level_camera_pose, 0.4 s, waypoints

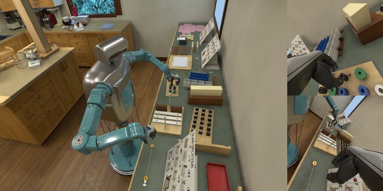R -45 821 592, 0 100 0, 64 0 77, 32, tips 15 23 125, 21 71 126, 4 70 125. L 218 961 1315, -1 100 1, -96 -1 -27, 32, tips 15 -23 124, 21 -70 125, 4 -70 125. Base. Camera 1893, -6 63 77, 100 9 0
R489705398500600500564500577032t500500500i500500500m500500500 L555740579499600501404499473032t500500500i500500500m500500500 B500500500

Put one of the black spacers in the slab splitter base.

R489705398500600500564500577033i500501500 L555750579500600500404500473032m499500500
